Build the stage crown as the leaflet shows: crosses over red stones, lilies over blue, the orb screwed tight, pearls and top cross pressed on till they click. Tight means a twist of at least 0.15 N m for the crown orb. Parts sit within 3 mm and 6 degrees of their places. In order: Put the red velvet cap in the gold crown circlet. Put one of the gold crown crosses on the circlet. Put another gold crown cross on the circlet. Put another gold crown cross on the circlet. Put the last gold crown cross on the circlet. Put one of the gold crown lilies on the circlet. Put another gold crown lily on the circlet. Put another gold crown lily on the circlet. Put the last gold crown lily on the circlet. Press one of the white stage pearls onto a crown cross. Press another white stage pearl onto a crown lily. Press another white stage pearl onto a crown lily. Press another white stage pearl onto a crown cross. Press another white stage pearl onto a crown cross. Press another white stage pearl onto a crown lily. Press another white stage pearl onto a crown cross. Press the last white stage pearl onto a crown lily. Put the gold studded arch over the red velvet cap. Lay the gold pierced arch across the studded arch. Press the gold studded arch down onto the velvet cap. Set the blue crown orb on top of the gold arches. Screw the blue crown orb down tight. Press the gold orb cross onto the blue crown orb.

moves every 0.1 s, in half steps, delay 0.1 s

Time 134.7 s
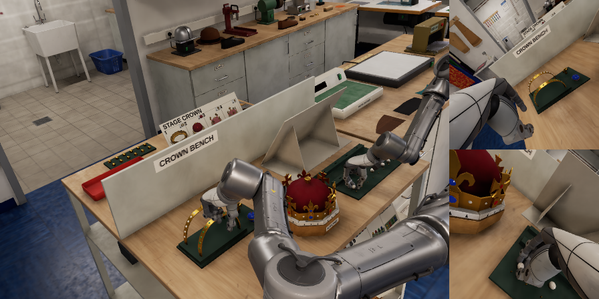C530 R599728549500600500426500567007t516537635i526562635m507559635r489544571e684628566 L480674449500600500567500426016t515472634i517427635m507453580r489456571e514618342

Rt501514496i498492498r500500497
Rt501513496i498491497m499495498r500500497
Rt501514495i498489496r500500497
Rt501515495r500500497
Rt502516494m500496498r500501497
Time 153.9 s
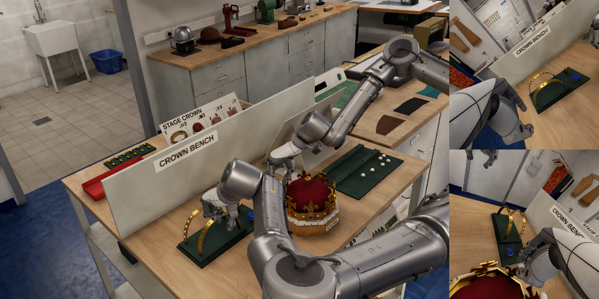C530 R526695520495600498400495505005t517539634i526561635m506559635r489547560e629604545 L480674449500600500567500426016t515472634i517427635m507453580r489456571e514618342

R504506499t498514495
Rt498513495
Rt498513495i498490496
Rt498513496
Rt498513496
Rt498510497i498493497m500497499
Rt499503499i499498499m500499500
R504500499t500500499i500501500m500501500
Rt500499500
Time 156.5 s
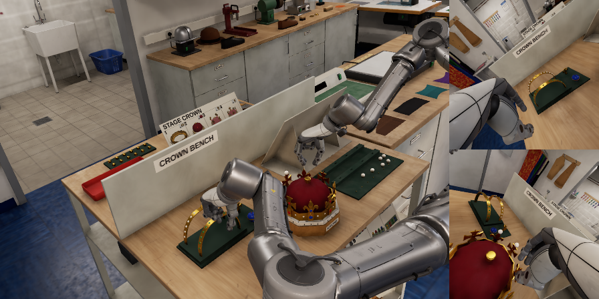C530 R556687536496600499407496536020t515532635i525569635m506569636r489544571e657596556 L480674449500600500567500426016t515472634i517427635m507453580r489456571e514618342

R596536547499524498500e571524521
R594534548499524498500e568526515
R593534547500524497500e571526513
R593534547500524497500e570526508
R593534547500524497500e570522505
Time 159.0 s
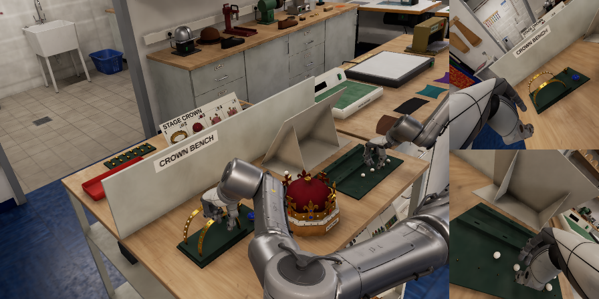C530 R626723574500600500449500586020t515532635i525569635m506569636r489544571e710619561 L480674449500600500567500426016t515472634i517427635m507453580r489456571e514618342

hold
R498510501
R495522504
R496524501
R500518500
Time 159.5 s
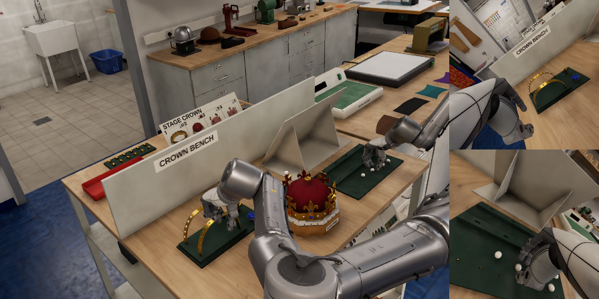C530 R625725574500600500449500586020t515532635i525569635m506569636r489544571e709621562 L480674449500600500567500426016t515472634i517427635m507453580r489456571e514618342

hold
R502500499
hold
Rt501504500i500497500m500496500
Rt501506500i500495500m500495500
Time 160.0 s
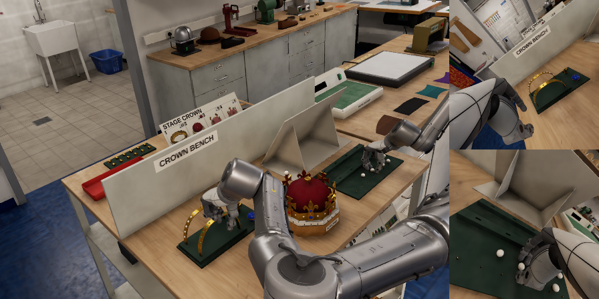C530 R625728574500600500449500586020t515532635i525569635m506569636r489544571e708623562 L480674449500600500567500426016t515472634i517427635m507453580r489456571e514618342

Ri500495500m500494500
Rt501505500i500495500m500494500
Rt501505500i500495500m500494500
Rt500500499i500499500m500497500
Rt501507498i499497499m500497498
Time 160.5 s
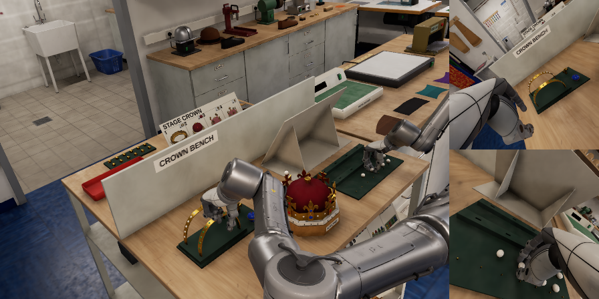C530 R625728574500600500449500586008t516538635i526563636m506561636r489544571e708623562 L480674449500600500567500426016t515472634i517427635m507453580r489456571e514618342

Rt501513495i499494497m500495496r500500497
Rt502518494i499492497m500493496
Rt502517494r500500497
Rt501515495i498492497r500500497
Rt501515495r500500497
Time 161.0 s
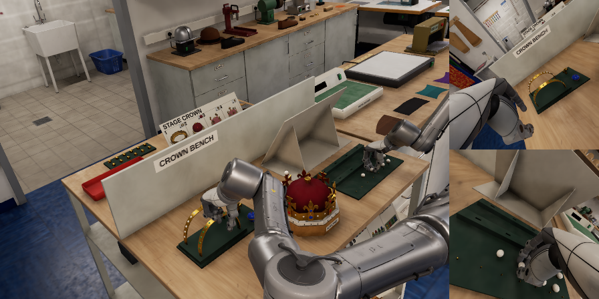C530 R625728574500600500449500586005t517540634i526562635m507560635r489544568e708623562 L480674449500600500567500426016t515472634i517427635m507453580r489456571e514618342

Rt501515495r500500497
Rt501515495r500501497
Rt501515495r500501497
Rt501515495r500501497
Rt501515495
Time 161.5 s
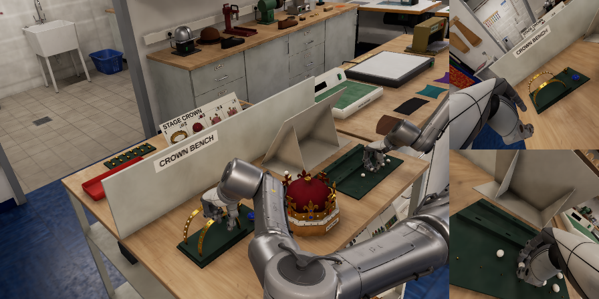C530 R625728574500600500449500586005t517539634i526562635m507560635r489545563e708623562 L480674449500600500567500426016t515472634i517427635m507453580r489456571e514618342

R503498497t501515495r500501498
Rt501515495
Rt501515495r499501499
Rt501515495
Rt501515495r500501500
R502494499t501515495
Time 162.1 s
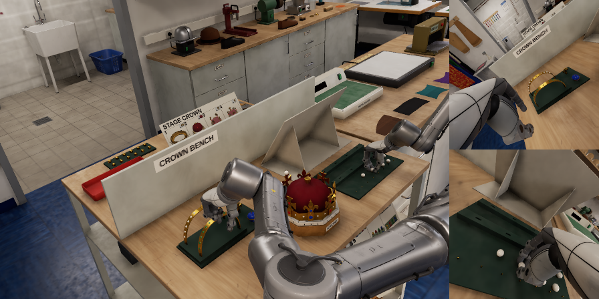C530 R625728574500600500449500586005t517539634i526562635m507560635r489546560e708623562 L480674449500600500567500426016t515472634i517427635m507453580r489456571e514618342

R500474497t501515495
R493454495t501515495e499470496
R469446485500504500500t501515495e473468502
R441448471501506502500t501515495e445476510
R422454464503506500500t501515495e421480515
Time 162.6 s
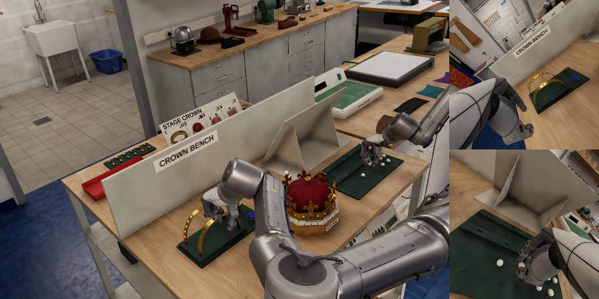C530 R620718572499600500451500587005t517539634i526562635m507560635r489547560e707618561 L480674449500600500567500426016t515472634i517427635m507453580r489456571e514619342

R414458461502506499500t501515495e407482514
R412462459500506500500t501515495e403484509
R414462458501506502500t501515495e400484504
R414460458501506502500t501515495e401482498
R414460458501506502500t501515495e401482492
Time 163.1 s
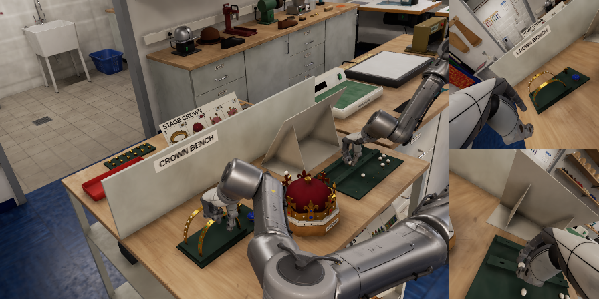C530 R596708561499600501456498590005t517539634i526562635m507560635r489547560e684613564 L480674449500600500567500426016t515472634i517427635m507453580r489456571e514618342

R414460458501506502500t501515494e402480487
R415462459501506502500t501515494e401480480
R414462461501506502500t501515495
R414460461503506503500t501515495
R415460459503506503500t501515495
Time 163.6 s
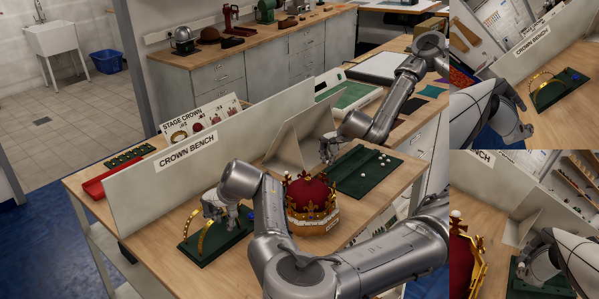C530 R572698550498600502462497592005t517539634i526562635m507560635r489547560e658607560 L480674449500600500567500426016t515472634i517427635m507453580r489456571e514618342

R418462460501506502500t501515495e411482460
R423466463501506502500t501515495m499494497
R434472469501506502500t501515495
R463492484t501515495
R487512498t501515495
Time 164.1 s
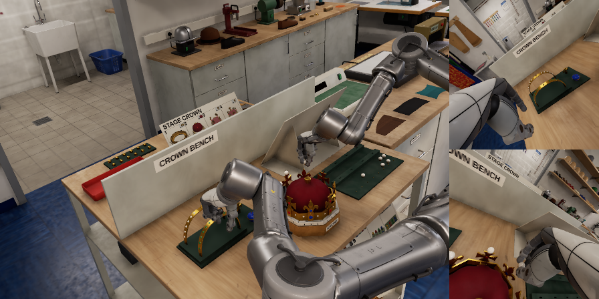C530 R551689540497600503467496594005t517540634i526562635m506560635r489547560e637603550 L480674449500600500567500426016t515472634i517427635m507453580r489456571e514618342

R501514504501500502500t501515495
Rt501515495
Rt501515495
Rt501515495
Rt501515495
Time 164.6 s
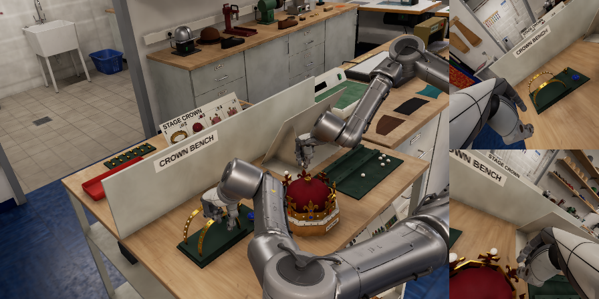C530 R550691540497600504468495594005t517540634i526562635m506560635r489547560e635605549 L480674449500600500567500426016t515472634i517427635m507453580r489456571e514618342

R503502497t501515495
R505506496t501515495
R504506499t501515495m500495498
R504506502t501515495
R504504502t501515495
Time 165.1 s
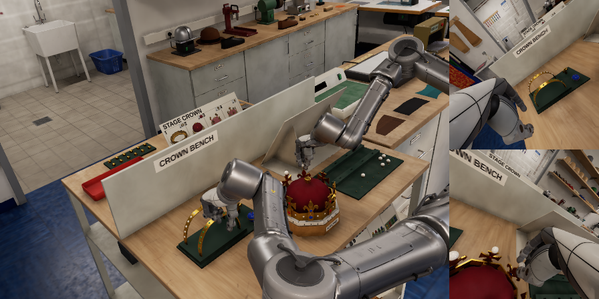C530 R550693540497600504468495594005t517540634i526562635m506560635r489547560e634606549 L480674449500600500567500426016t515472634i517427635m507453580r489456571e514618342

R504502502t501515495i498491497
R503502500t501514495
R503502500t500514495
Rt500514495
R503500500t500514495
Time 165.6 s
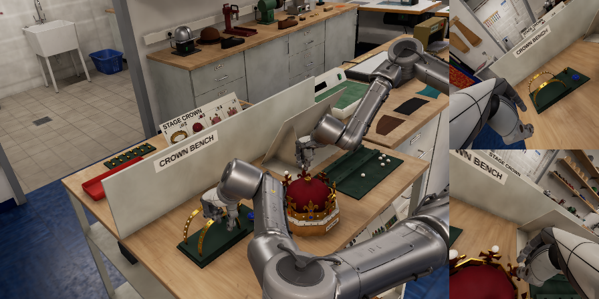C530 R550694540497600504468495594005t517540634i526562635m506560635r489547560e634607550 L480674449500600500567500426016t515472634i517427635m507453580r489456571e514618342

Rt500514495
Rt500514495
Rt500514495
R504500499t500514495
R504504499t500514495
R502506499t500514495
R502506499t500514495
Rt500514495
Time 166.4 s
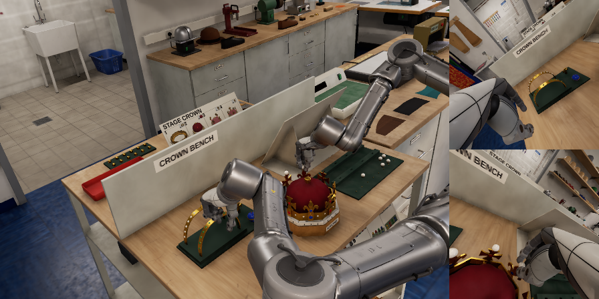C530 R550695540497600504468495594005t517540634i526562635m506560635r489547560e634608550 L480674449500600500567500426016t515472634i517427635m507453580r489456571e514618342

Rt500514495
Rt500514495
Rt500514495
Rt500511496i498493497m500496498
Rt500504499i499498499m500499499
R503500500t500499500i500501500m500501500
hold
Rt500499500
Ri500501500m500501500
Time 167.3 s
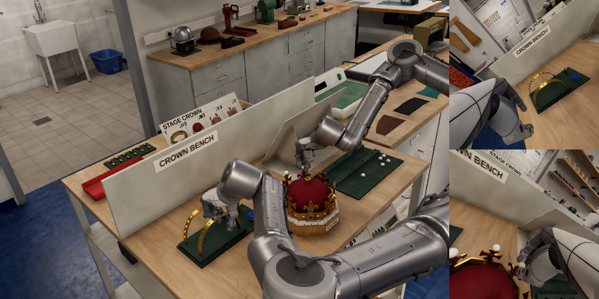C530 R550695540497600504468495594009t516538634i526564636m506562635r489547560e634608550 L480674449500600500567500426016t515472634i517427635m507453580r489456571e514618342

R504498499t500498500i500503500m500503500
Rt499494500i500506500m500508500r500499503
Rt499495500r500497506
Ri500502500m501503500r500497507
Rr500498507
hold
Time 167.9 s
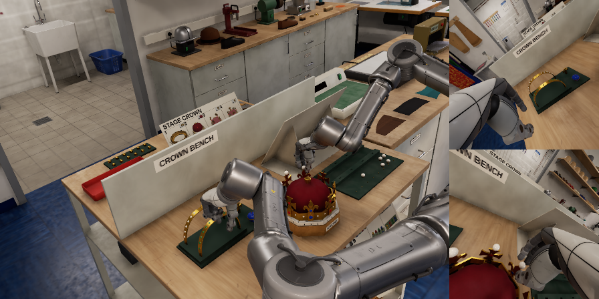C530 R550695540497600504468495594020t516533634i526570636m507569635r489544567e634608550 L480674449500600500567500426016t515472634i517427635m507453580r489456571e514618342

Rr500500503
hold
hold
R503476500e502482496
R510456502500498500500e513468497
R539468512500492500500e541476515
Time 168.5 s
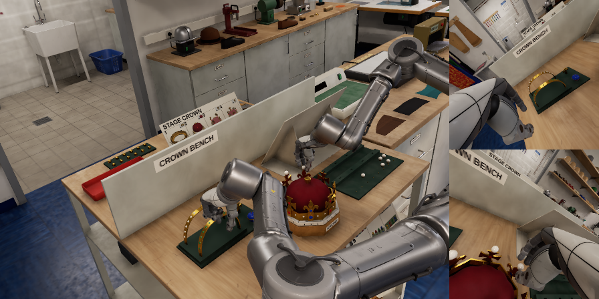C530 R550692540497600504467495594020t516532634i526569636m507569635r489543571e634607549 L480674449500600500567500426016t515472634i517427635m507453580r489456571e514618342

R569496525499488498500e570492532
R587522536499486498500e581510539
R592538537499484498500e585522538
R590542534496486498500e588524535
R590542534497486497500e588526530
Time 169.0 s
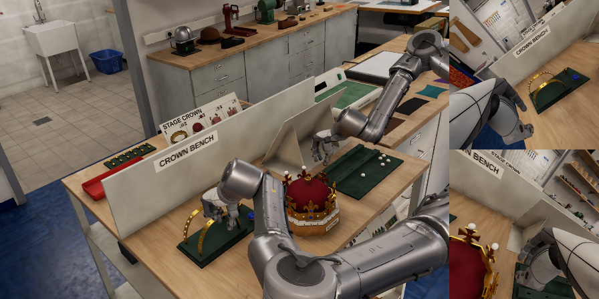C530 R570696548497600503456496590020t516532634i526569636m507569635r489543571e653605557 L480674450500600500567500426016t515472634i517427635m507453580r489456571e514618342

R590540534499486498500e592526524
R592540534499486498500e598524519
R591540535499484498500e598526513
R591542535499484498500e599526508
R591542535497486500500e598524501
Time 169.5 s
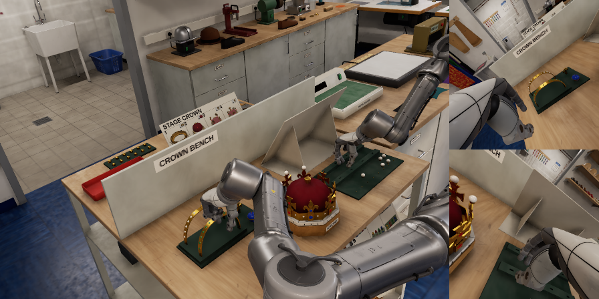C530 R594707558499600502443498582020t516532634i526569636m507569635r489543571e679612564 L480674449500600500567500426016t515472634i517427635m507453580r489456571e514618342

R588542532497486500500e593520494
R577544529499486498500
R562544523499490498500
R537542513499494498500
R515534505
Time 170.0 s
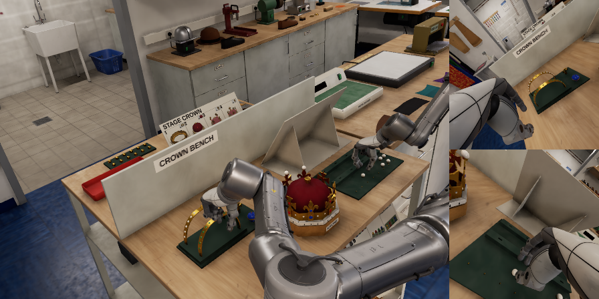C530 R614719566500600500434500575020t516532634i526569636m507569635r489543571e702618563 L480674449500600500567500426016t515472634i517427635m507453580r489456571e514618342

R504518502
R502504499
hold
hold
R497510500
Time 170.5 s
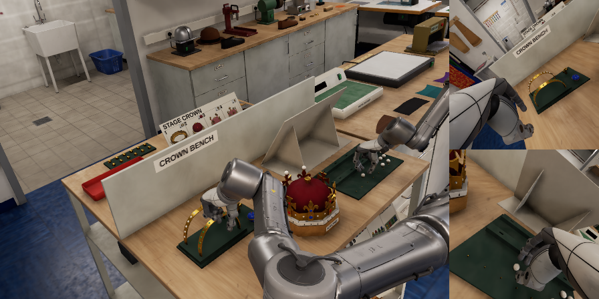C530 R614723566500600500434500575020t516532634i526569636m507569635r489543571e703621563 L480674449500600500567500426016t515472634i517427635m507453580r489456571e514618342

R494522502
R496524501
R500518500
hold
R502500499
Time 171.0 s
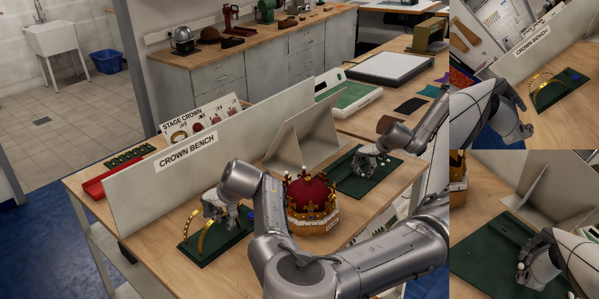C530 R613728567500600500434500575020t516532634i526569636m507569635r489543571e701625564 L480674450500600500567500426016t515472634i517427635m507453580r489456571e514618342

hold
Rt500503500i500496500m500497500
Rt501504500i500495500m500495500
Rt501504500i500494500
Rt501504500i500494500m500495500
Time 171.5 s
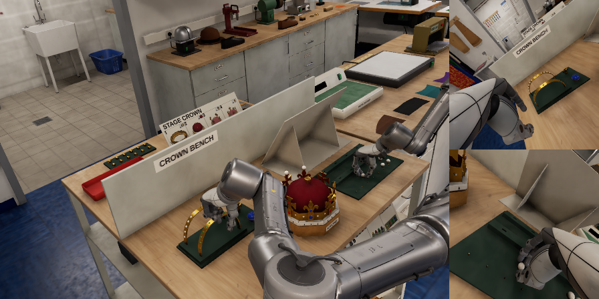C530 R613728567500600500434500575013t516536634i526565636m507565635r489543571e701625564 L480674449500600500567500426016t515472634i517427635m507453580r489456571e514618342

Ri500494500m500495500
Rt500499500i499499499m500495500
Ri499500499m500495500
Rt501507498i499496499m500499499
Rt501513497i499493499m499498498r500500497
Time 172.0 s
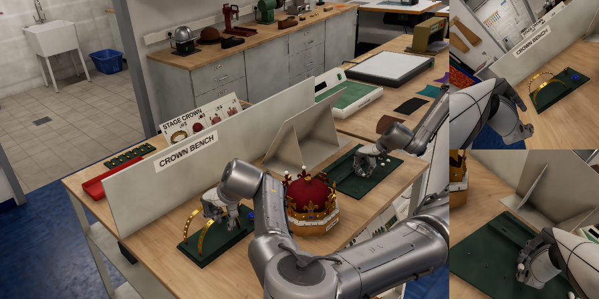C530 R613728567500600500434500575009t516535634i526562635m507559636r489543571e701625564 L480674449500600500567500426016t515472634i517427635m507453580r489456571e514618342

Rt501512497
Rt501512497i499493498m500496498r500500497
Rt501511497i498491497m500496498r500500497
Rt501511496r500500497
R502500499500498500500t501513495i498491496r500500497
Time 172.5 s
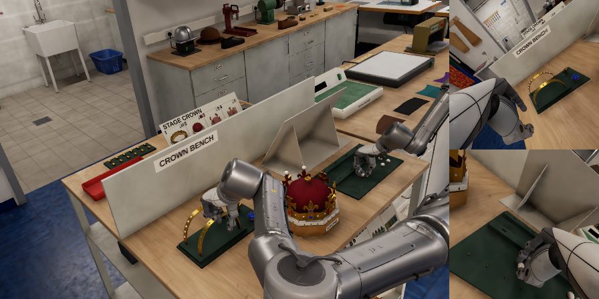C530 R613727567500600500434500575005t517538634i526560636m507559635r489543566e701625564 L480674449500600500567500426016t515472634i517427635m507453580r489456571e514618342

Rt501515495i498490496m500496498r500501497
Rt501515495m500495498r500501497
R503488500t501515495r500501497
R502466499500502500500t501514495i497490496r500501498e500472497
R499440496500504500500t501514495m500496498r500501499e502458493
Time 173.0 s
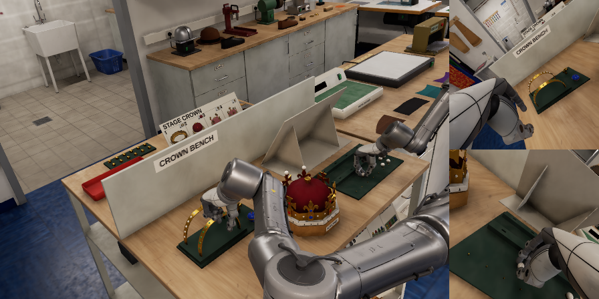C530 R613726567500600500433500574004t517539634i527560636m507558634r489545561e701624564 L480674449500600500567500426016t515472634i517427635m507453580r489456571e514618342

R492420491500506500500t501514495r500502499e503444492
R479412481500510500500t501514495e489446493
R464414470500514500500t501514496i497489496e462450496
R451428458502518499500t501514496m499497499e439456502
R436442447503520500500t501514496e409466504
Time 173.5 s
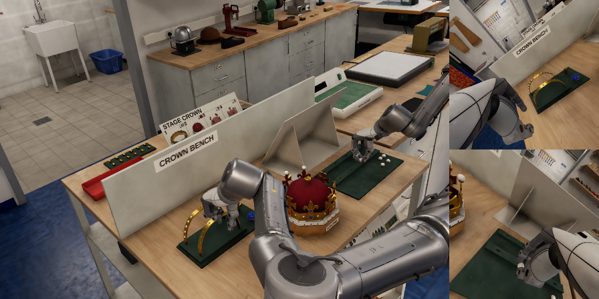C530 R607705562499600500441500581004t517539634i527560636m507558634r489547560e700611562 L480674449500600500567500426016t515472634i517427635m507453580r489456571e514619342

R427456442503522500500t501514495e390472504
R424466439500522500500t501514495e380478498
R424472436500520500500t501514495e375478489
R424474436503520500500t501513495e377478482
R424472439503520500500t501513495i496488495e377482471
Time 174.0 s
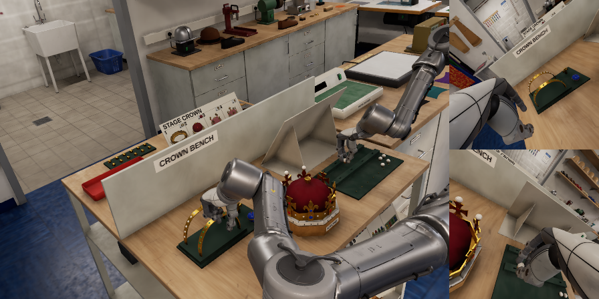C530 R587695546499600501458498591003t517540634i527560636m506558635r489547560e672604561 L480674449500600500567500426016t515472634i517427635m507453580r489456571e514618342

R424472439501520502500t501513495e385482464
R424472439501520502500t501513495i497488495e389484456
R425472437500520500500t501514496e395486451
R425472437500520500500t501514496m501498499e399490447
R425472440501520502500t501514496e404492440
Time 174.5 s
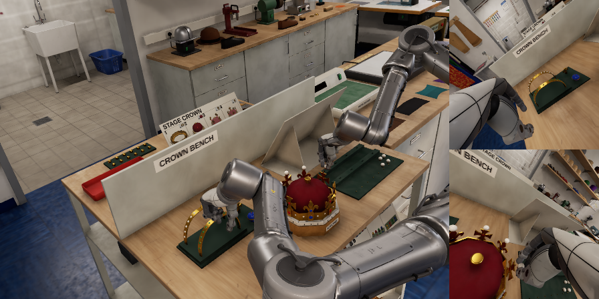C530 R566687529499600502477498597004t517539634i526560636m506558634r489547560e641598550 L480674449500600500567500426016t515472634i517427635m507453580r489456571e514619342

R425472440501520502500t501514495
R427472439501520502500t501514495
R427472439501520502500t501514495
R425472437503518503500t501514495
R427480439503520503500t501514495m500498499e424508418
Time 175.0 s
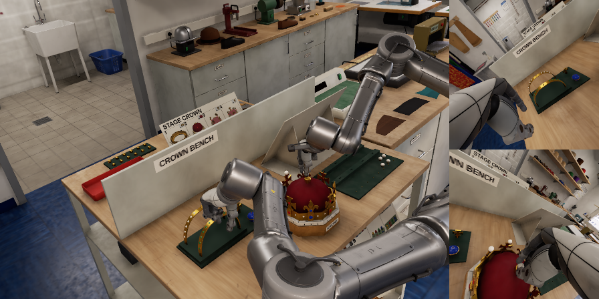C530 R545680512499600504496496600004t517539634i526560636m507558635r489547560e618597532 L480674449500600500567500426016t515472634i517427635m507453580r489456571e514619342

R429494442501522502500t500514495
R445518455501516502500t500514495
R475552477501510502500t500514495i497488495
R497562497501506502500t500514495
R507546508t500514495
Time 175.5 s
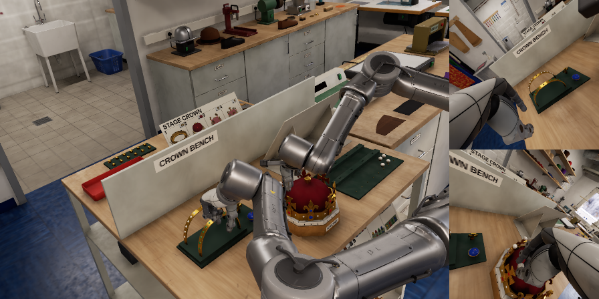C530 R530686500499600505511495599004t517539634i526560636m507558635r489547560e601604515 L479674449500600500567500426016t515472634i517427635m507453580r489456571e514619342

R508526506500500503500t500514495
R507510502t500514495
Rt500514495
Rt500514495
Rt500514495
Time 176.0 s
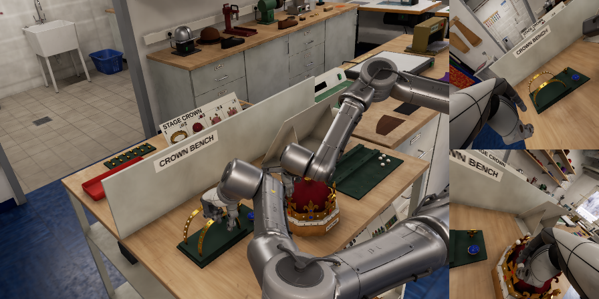C530 R531691501498600505512495599004t517539634i526560636m507558635r489547560e600609515 L480674449500600500567500426016t515472634i517427635m507453580r489456571e514618342

Rt500514495m500499499
Rt500514495
R506498500t500514495
Rt500514496
Rt500513496i497487495
Rt500513496m500498500
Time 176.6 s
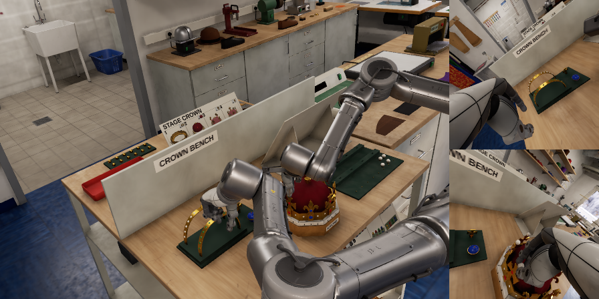C530 R531692502498600505512495599004t517539634i526560636m507559634r489547560e600609516 L480674449500600500567500426016t515472634i517427635m507453580r489456571e514618342

Rt500514495
Rt500514495i496488495
R505500503t501514495
R507502505t501514495
R507504505t501514495
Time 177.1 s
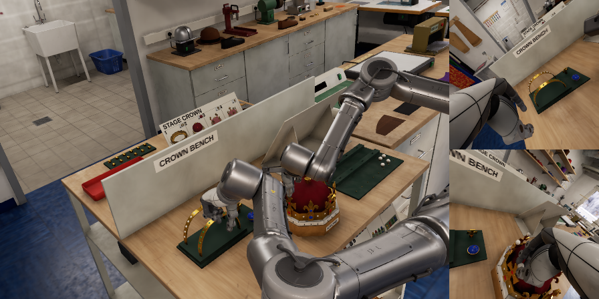C530 R531692502498600505512495599004t517539634i527559636m507559635r489547560e601609516 L480674449500600500567500426016t515472634i517427635m507453580r489456571e514618342

R507504505t501514495
R505502503t501514495
R504502502t501514495
Rt501514495
R504502499t501514495
